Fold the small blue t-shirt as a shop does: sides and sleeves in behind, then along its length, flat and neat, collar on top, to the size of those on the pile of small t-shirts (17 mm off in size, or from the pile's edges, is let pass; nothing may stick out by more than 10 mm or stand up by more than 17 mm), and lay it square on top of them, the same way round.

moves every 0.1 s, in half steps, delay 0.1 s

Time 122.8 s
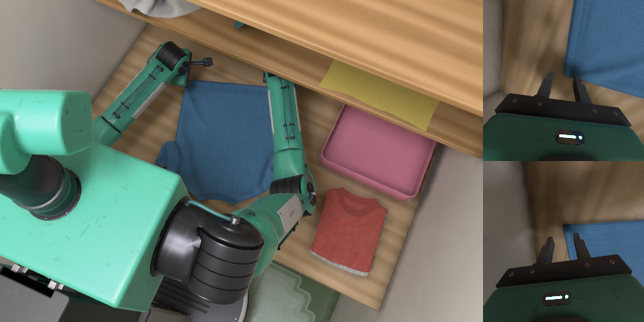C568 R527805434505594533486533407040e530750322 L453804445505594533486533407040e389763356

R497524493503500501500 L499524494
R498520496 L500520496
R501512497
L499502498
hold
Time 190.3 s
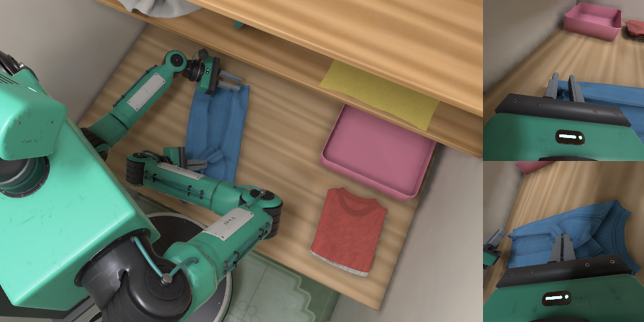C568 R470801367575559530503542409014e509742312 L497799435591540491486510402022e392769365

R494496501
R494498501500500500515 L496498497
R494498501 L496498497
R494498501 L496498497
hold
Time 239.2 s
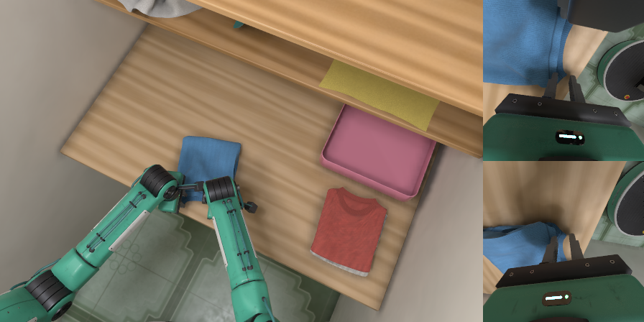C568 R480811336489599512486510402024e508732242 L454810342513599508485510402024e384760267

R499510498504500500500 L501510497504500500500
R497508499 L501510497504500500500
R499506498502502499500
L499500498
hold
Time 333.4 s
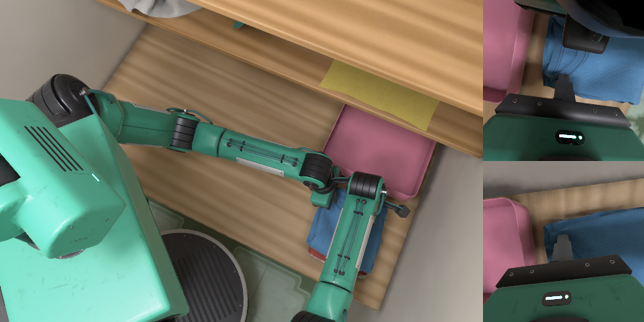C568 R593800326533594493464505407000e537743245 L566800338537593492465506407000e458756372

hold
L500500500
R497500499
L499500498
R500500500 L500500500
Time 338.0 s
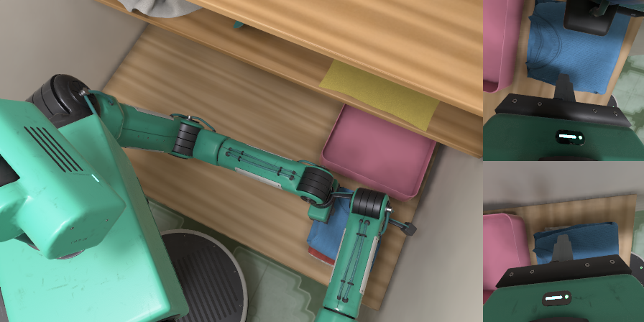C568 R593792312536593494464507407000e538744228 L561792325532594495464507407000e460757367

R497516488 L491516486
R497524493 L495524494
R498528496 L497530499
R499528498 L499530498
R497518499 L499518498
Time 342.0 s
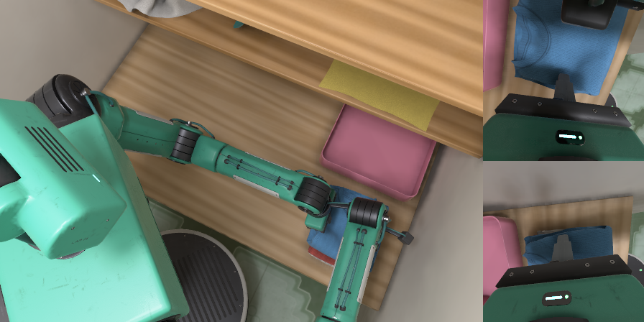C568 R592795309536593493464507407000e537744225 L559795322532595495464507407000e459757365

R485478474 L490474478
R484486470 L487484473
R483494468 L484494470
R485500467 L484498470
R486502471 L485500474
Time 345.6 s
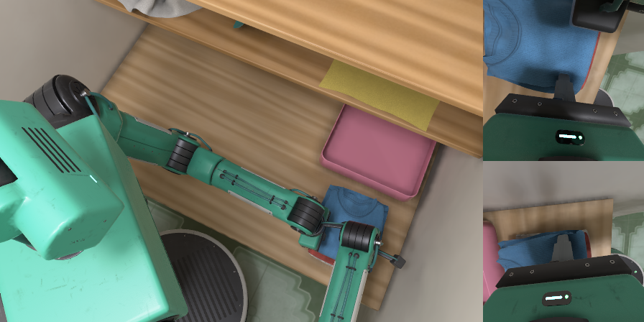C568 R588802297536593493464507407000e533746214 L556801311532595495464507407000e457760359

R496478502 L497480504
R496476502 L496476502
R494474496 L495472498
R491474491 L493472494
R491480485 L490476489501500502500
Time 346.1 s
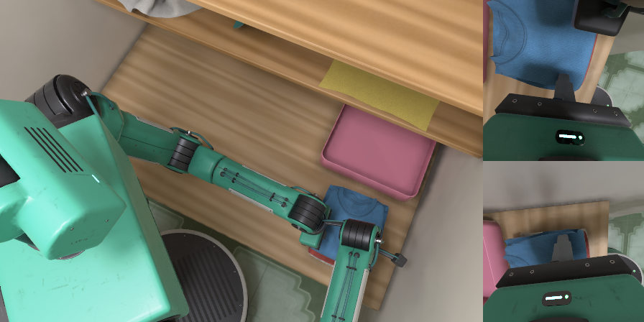C568 R587796296536593493464507407000e534745212 L555795311531595495464507407000e458759359

R489486481 L488482484502500504500
R487492477499500498500 L485492478502500504500
R488498475498500496500 L485500478500500504500
R491504480 L488506484
R495510489 L491512491500500500500
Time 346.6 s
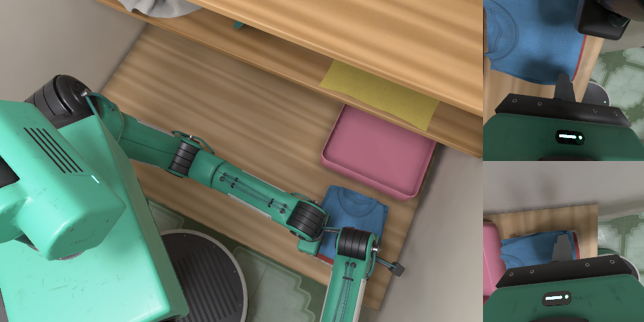C568 R585795290538592493464507407000e533745206 L552794306528596496464506407000e459759356

R497514495 L494518496
R496520497 L495522498
R497524499 L496522497
R497522499 L496520497
R497512499 L497512499
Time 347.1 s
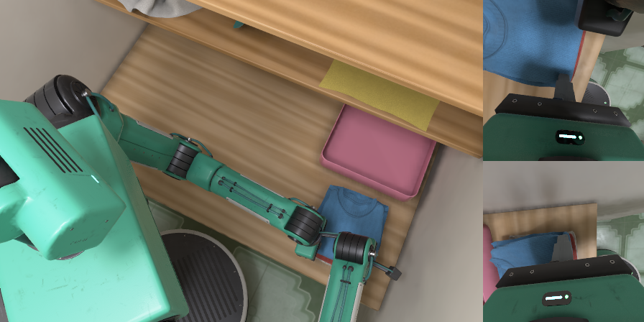C568 R585800289538592493464507407000e532746205 L552800305528596496464507407000e458760355

L498504501
R498500501
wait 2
R498500501 L498500501
R500502500 L498502501
L500504500
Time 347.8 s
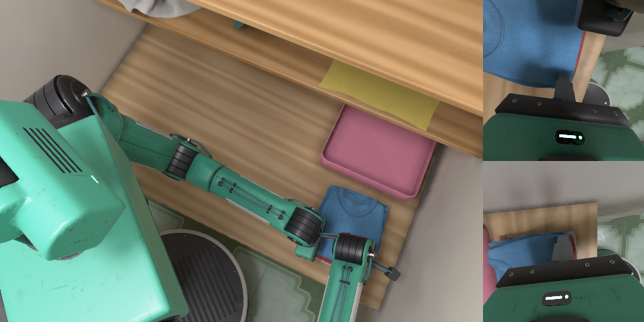C568 R585801289538592493464507407000e531746206 L552801305528596496464507407000e457760355

L500506500
R498502501 L501504502
L499504503
R500502500 L498504501
R500502500 L498504501
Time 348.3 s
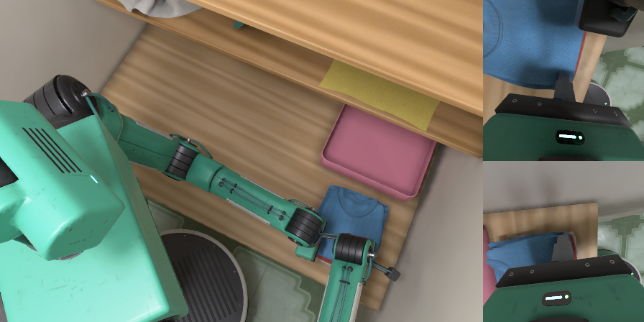C568 R585801289538592493464507407000e531746206 L552802305528596496464507407000e458760355

hold
R498502501
R498504501 L500504500
hold
L499504503
hold
R500504500
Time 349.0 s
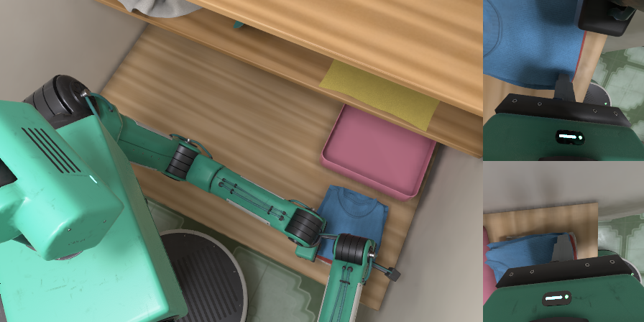C568 R585802289538592492464507407000e531746206 L552802305528596496464507407000e458760354

hold
hold
R498502501
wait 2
R498494501 L496490502
R496486502 L495474503499500498500
R494480501501500502500 L491468504500500496500
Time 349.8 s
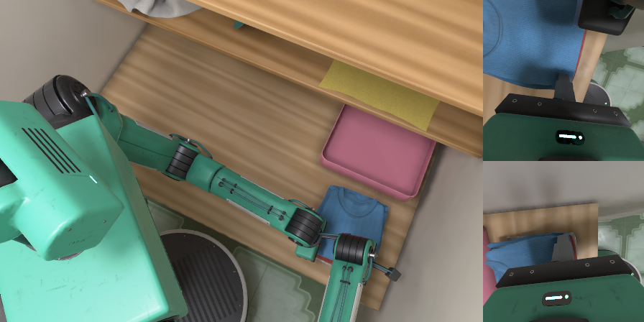C568 R585801289538592492464507407000e532746206 L552800305528596496464507407000e457760355

R492478502500500504500 L483470506499500494500
R487478501500500504500 L470474507497500493500
R482480504501500506500 L463480511497500493500
R478486506502500510500 L456486514496500491500
R477492507502498510500 L452490516495500489500
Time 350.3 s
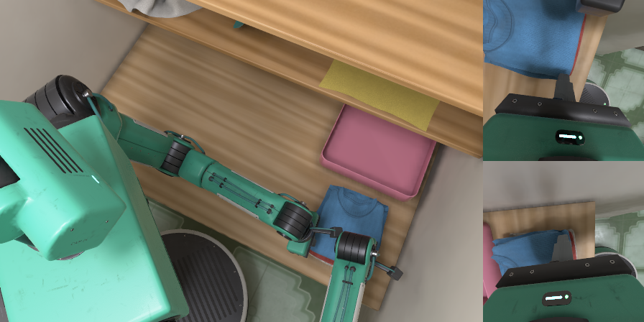C568 R582796289533594493464506407000e532745205 L546794307534594494464507407000e449763360

R477502507502498510500 L453494513495500489500
R478508506502500510500 L457498512497502488500
R484512503502500508500 L459502511498502490500
R490514502502500504500 L461504512497500493500
R494518501 L465506510497500493500
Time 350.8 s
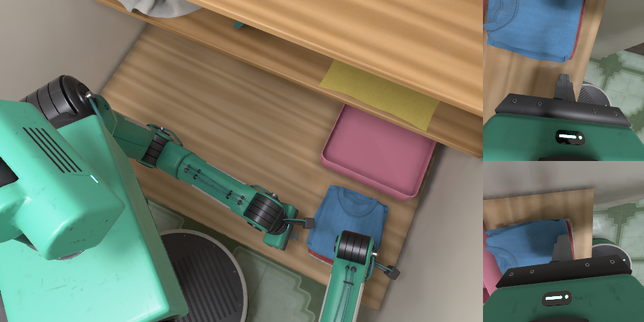C568 R578798291525597495464505407000e531746205 L534793310543590490464507407000e434765367

R496518500 L468508508497500495500
L480504505498500496500
R498502501 L492502502
hold
hold
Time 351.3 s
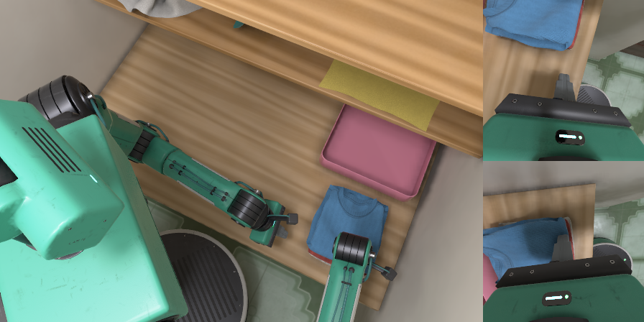C568 R577801291525597496464505407000e530747206 L529795312546588489464507407000e428765369

hold
hold
R497500499
R500502500
R500504500
hold
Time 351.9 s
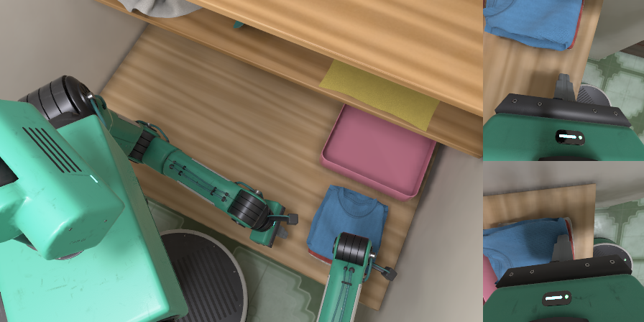C568 R577802291525597496464505407000e530747206 L529795312546588489464507407000e428765369

R497502499
R499502498
R500502500
R500502500
R498504501
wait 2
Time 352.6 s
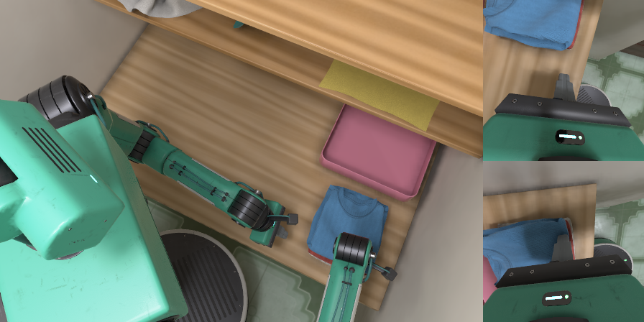C568 R577802291525597496464505407000e530747206 L529795312546588489464507407000e428765369

R499502498
R499504498
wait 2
R497494499499500503500 L498498501500500500510
R497486499 L498498501500502500515
R496482502501500502500
R495480503 L497498499500500500506
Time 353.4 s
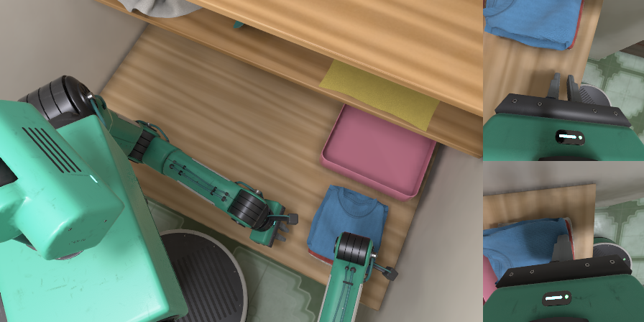C568 R577801291524597496464505407000e531747206 L529795312546588489464507407015e428765369

R490478502501500502500 L497498499
R486478504503500505500 L497498499500500500506
R481484507503500507500
R478492510503500507500 L498500501500500500506
R478500510502500508500
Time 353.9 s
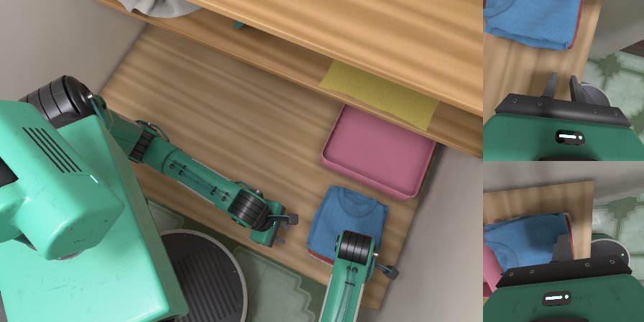C568 R575797292520598498464505407000e531746205 L529794312546588489464507407027e429765369

R477506508502500508500 L498498501500500500507
R483510506503500505500
R490514502 L499498498499500498506
R494516501
R495516503
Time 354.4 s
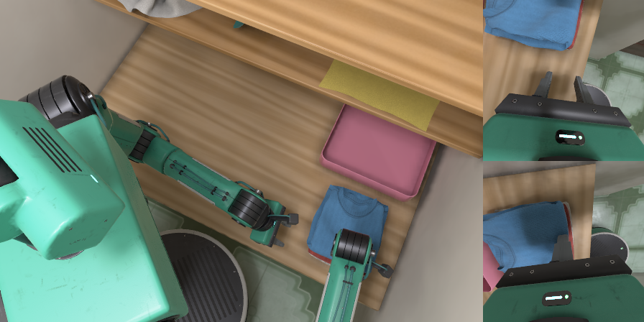C568 R570799294515599499464505407000e530748206 L529794311546588488464507407046e428765369

R496510502
hold
hold
hold
R499500498
R500502500
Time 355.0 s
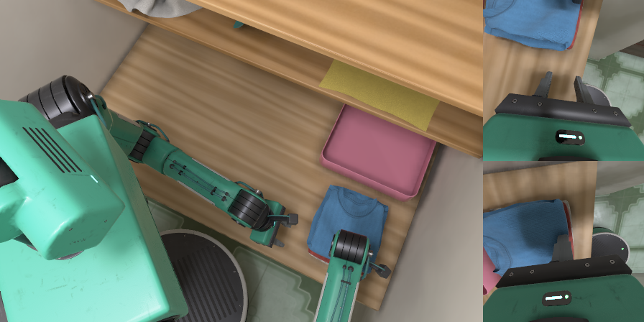C568 R570801294515599500464505407000e529748206 L529795311546588488464507407046e428765369

R498504501
R498504501
R500504500
R500504500
hold
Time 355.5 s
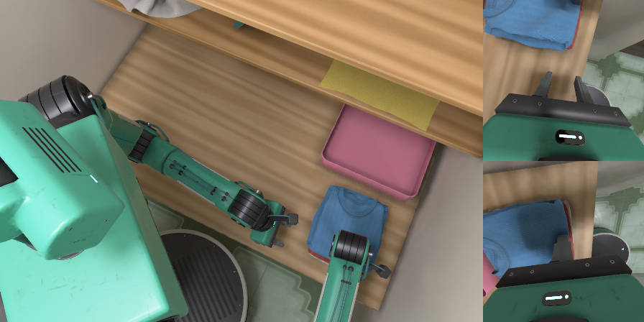C568 R570803294515599500464505407000e529748207 L529795311546588488464507407046e428765369

R497502499
hold
R498502501
R498504501
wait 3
R498492501
R497484499
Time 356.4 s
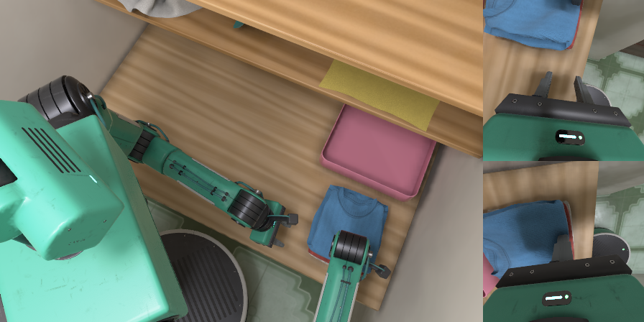C568 R570803294515599500464505407000e529748207 L529795311546588488464507407046e428765369

R496480500501498502500 L498498501
R494478501
R491478504501500502500
R487480506
R484484508502500504500
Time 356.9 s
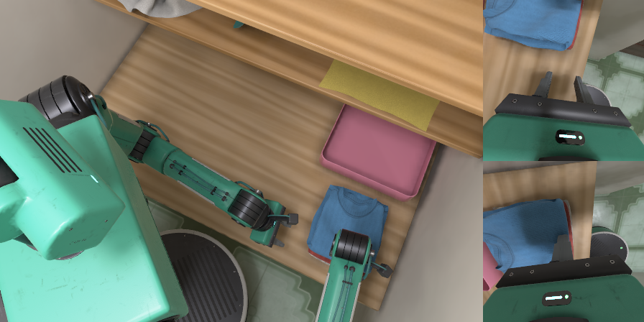C568 R569798294513599500464505407000e530748206 L529794311546588488464507407046e428765369

R479488508503500505500
R476496509503500505500
R476506511501500506500
R484512508
R491514504501500502500
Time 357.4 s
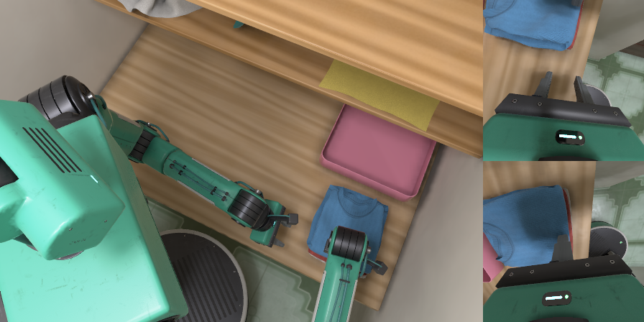C568 R564797297509600502464505407000e529749208 L529794311546588489464507407046e428765369

R494516501
R496516500
R498510501
R498502501
hold
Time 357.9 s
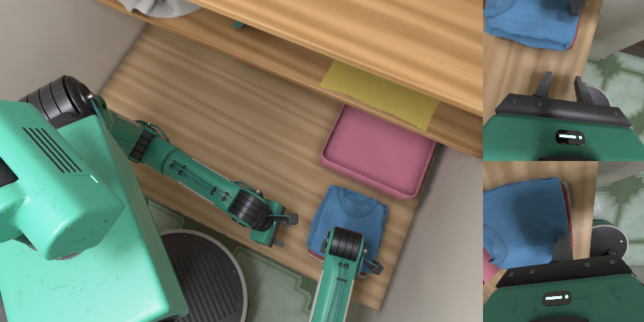C568 R563801297508600502464505407000e528749208 L529794311546588489464507407046e428765369

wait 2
R498500501
R498504501
R498504501
R498504501
R498504501
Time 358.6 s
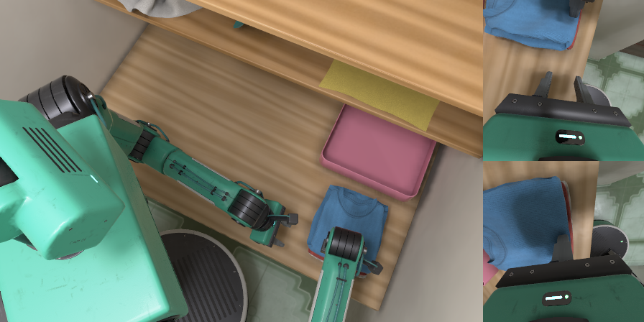C568 R563802297508600502464505407000e528750208 L529795312546588488464507407046e428765369

R497504499
R497504499
R500504500
R498504501
hold
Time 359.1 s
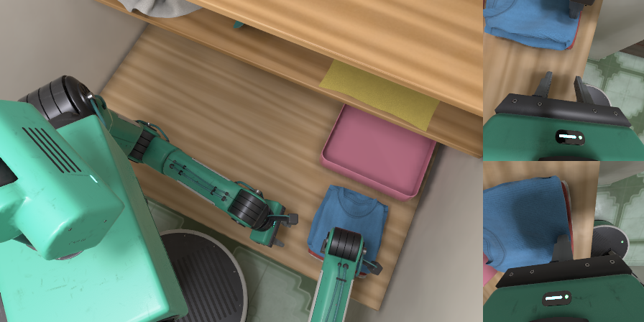C568 R564803297508600502464505407000e527750208 L529794311546588488464507407046e428765369

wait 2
R498504501
hold
R497502499
hold
R498498501
R498492501
R497488499
R496482500
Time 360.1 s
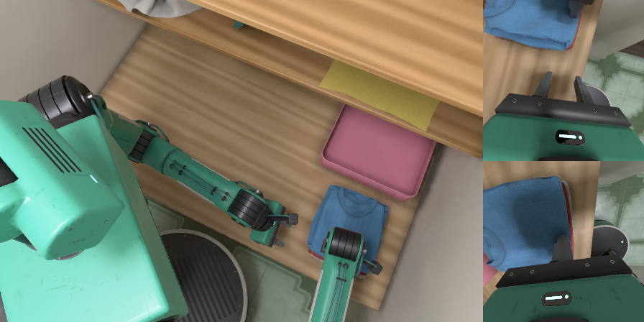C568 R563802297508600502464505407000e528750208 L529795312546588488464507407046e428765369

R495478503
R493478503501500502500
R488478503
R485482505501500502500
R480488509501500502500
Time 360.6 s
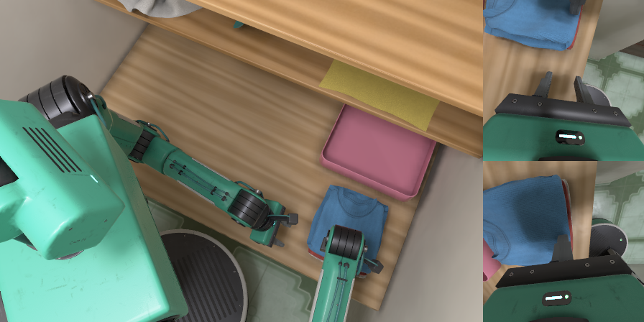C568 R562797298507600503464505407000e528749208 L529794312546588488464507407046e428765369

R478498510502500504500
R477506508
R483510506501500502500
R488514503
R494518501
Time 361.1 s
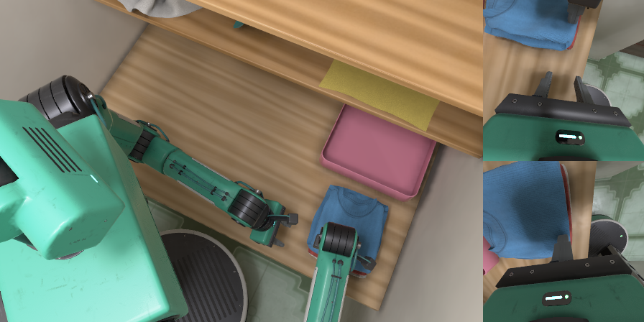C568 R557798300505600504464505407000e527751209 L529794312546588488464507407046e428765369

R496516502
R498510501
hold
hold
hold
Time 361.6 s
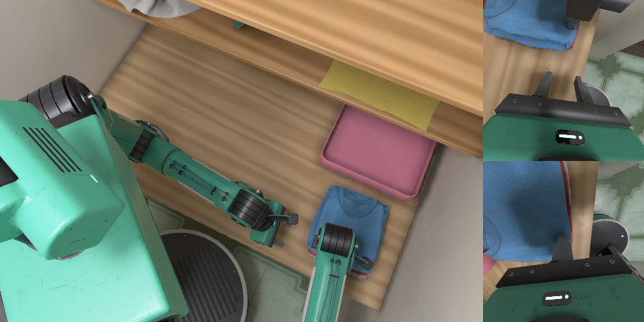C568 R557801300505600504464505407000e526751209 L529794312546588488464507407046e428765369

hold
R497502499
R497504499
R498504501
R498504501
R498504501
hold
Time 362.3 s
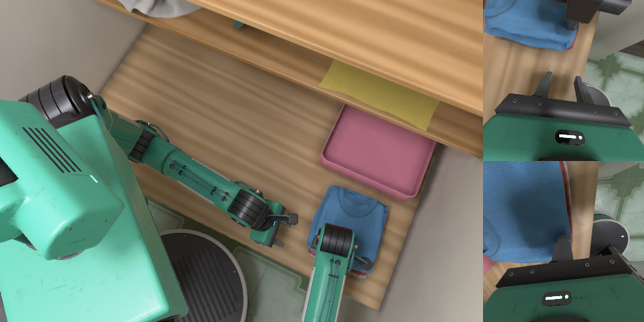C568 R557802300505600504464505407000e526751209 L529794312546588488464507407046e428765369

R498502501
hold
R497504499
hold
hold
R498502501
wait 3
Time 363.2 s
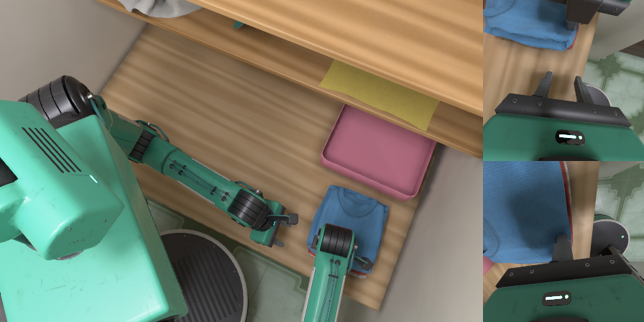C568 R557803300505600504464505407000e526751209 L529795312546588488464507407046e428765369

R500488500 L504494500501500502500
R500476500 L509488500
R504470498499500498500 L513488499499500503500
R505470497498500496500 L514490498
R510476498498500496500 L517490499499500503500
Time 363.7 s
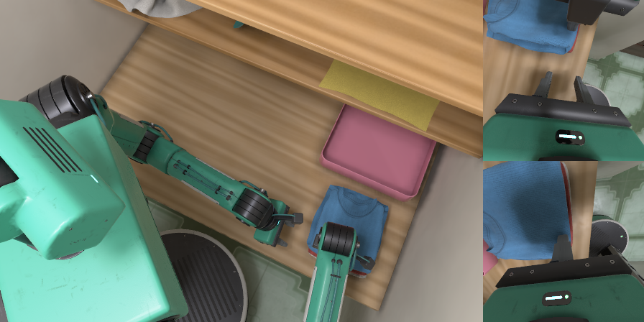C568 R558797300506600503464505407000e527750209 L532792311544589488464506407046e432765368

R514482496497500495500 L518492496500500504493
R521484492497500493500 L520496495500498504500
R527486492497500493510 L520496495501498506492
R533488491496500491508 L522496494501500506500
R539490488495500489504 L523496493501500506492
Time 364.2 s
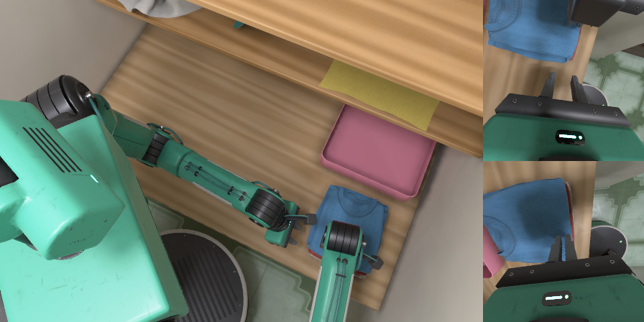C568 R565794298512599500464505407006e531747209 L538791310540591489464504407031e440764365

R541492488494502487500 L522498496502500508500
R541494488494502487507 L522496494502500508493
R541494488494500487500 L522496494502500508500
R541496488491500486500 L521498492502500508500
R538500487491500486500 L520504495500500509500
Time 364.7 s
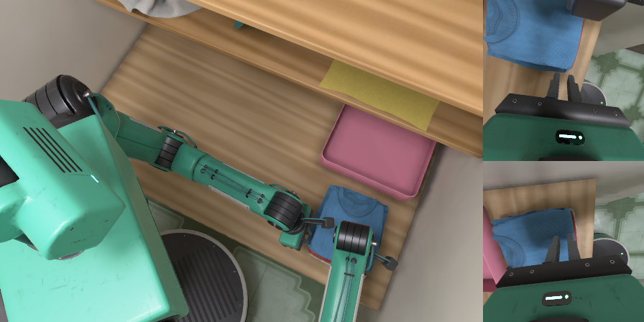C568 R577793295524597494464503407016e535744209 L545791309532594490464503407016e450762361

R538502487491500486500 L520506495500500509500
R536502487491500486500 L516510497502500508500
R532504489491500486500 L512512497502500508500
R523506493495500489500 L506516499
R516508497497500493500 L502516499501500502500
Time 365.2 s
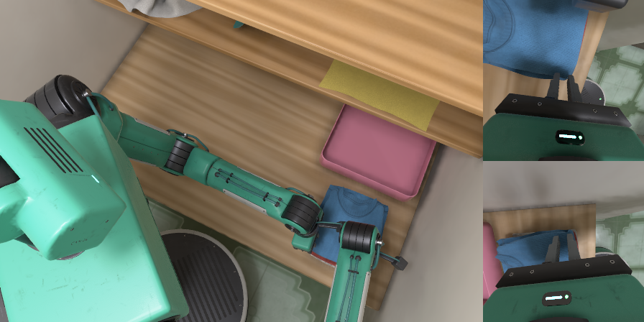C568 R586794291535593487464500407016e537742210 L549795308525596490464500407016e456761358

R508516498497500495500 L500518500501500502500
R504524500 L498518501
R500530500499500498500 L498518501
R500528500 L498518501
R498516501 L497510499
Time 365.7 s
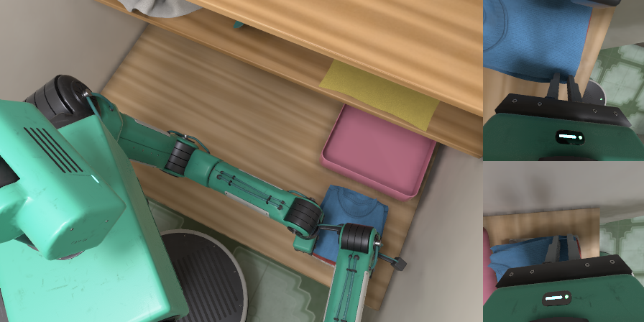C568 R588801291537592486464500407016e536744211 L550800308524597491464500407016e456761357

L497502499500500500500
hold
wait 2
R499502498 L498502501
R499504498 L500504500
L500506500
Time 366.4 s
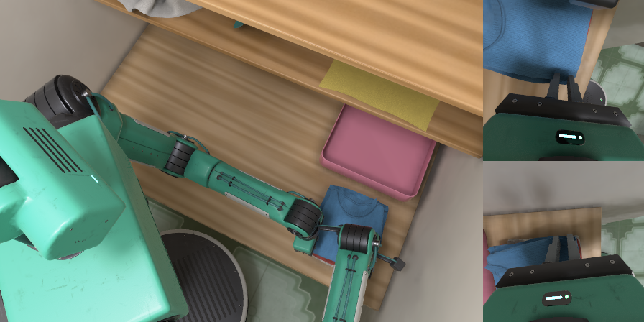C568 R588802291538592486464500407016e536744211 L550801307524597491464500407016e456761357

R498504501 L500506500
L500506500
R499504498 L500506500
L500506500
hold
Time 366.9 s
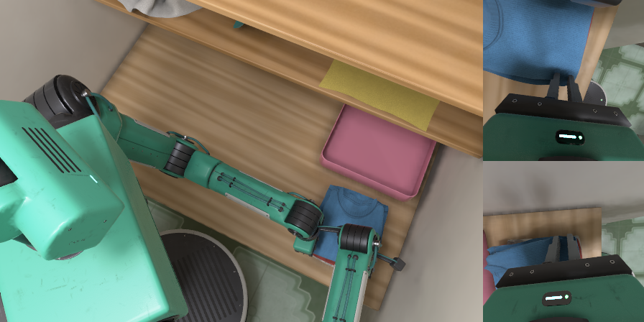C568 R588802291538592486464500407016e536744211 L550802307524597491464500407016e456761357

R499506498 L500506500
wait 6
R500506500
hold
R497506499
hold
hold
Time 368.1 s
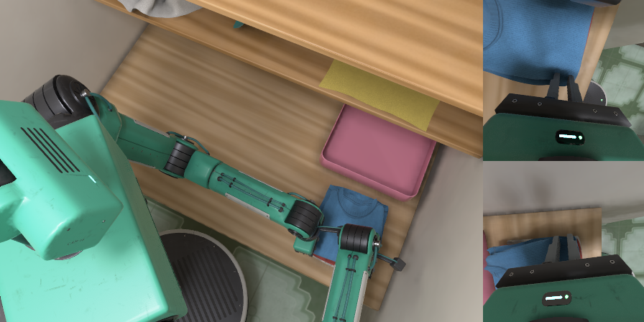C568 R588802291538591486464500407016e536744211 L550803307524597491464500407016e456761356

hold
R500496500500502500500 L498498501
R498488501 L499488503
R499482503 L502482504
R501476506 L501478506
R501476513 L501476513501500502500
R503478521 L503478521
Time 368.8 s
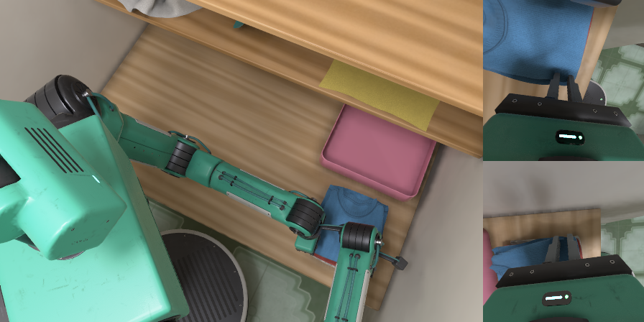C568 R589798292538592485464500407016e538743212 L551799308524597491464500407016e457760357

R506486526 L507486523
R509494529 L506494526
R508502527 L507502528
R505508524 L506506526501500502500
R502514514 L504512518
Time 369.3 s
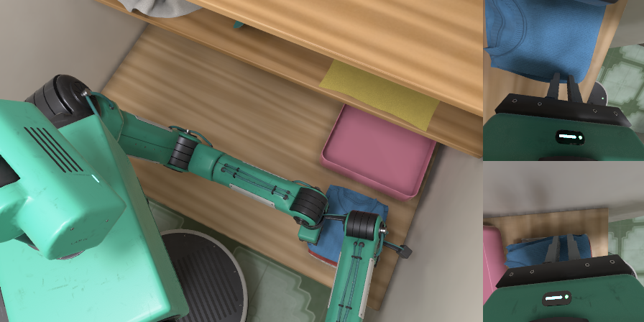C568 R591797299537592485464500407016e539742220 L553797315523597491464500407016e458759361

R501518506 L502516510
R499520503 L500518504
R498520501 L497518504
R498512501 L496512502
hold
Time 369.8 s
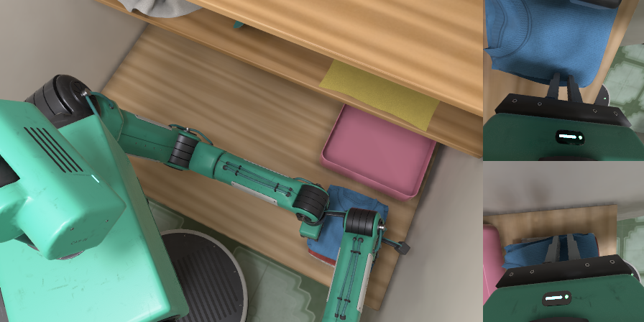C568 R592802301538592485464500407016e538743221 L553802317522597492464500407016e457759361

hold
R497502499
R499504498 L500502500
L500504500
R499504498 L500506500
hold
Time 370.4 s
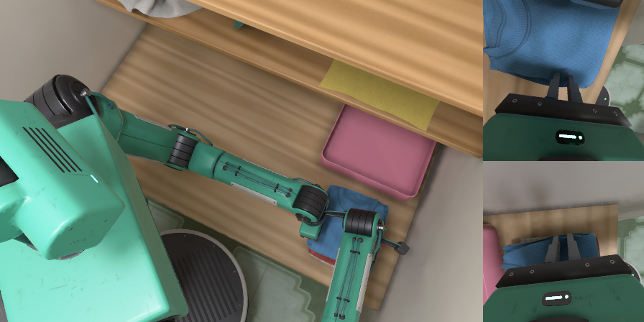C568 R592802301538591485464500407016e538743221 L554802317522597492464500407016e458759361

R500506500
L498506501
R499506498
hold
L500506500
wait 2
L498508501
R501508497
L498506501
R499506498
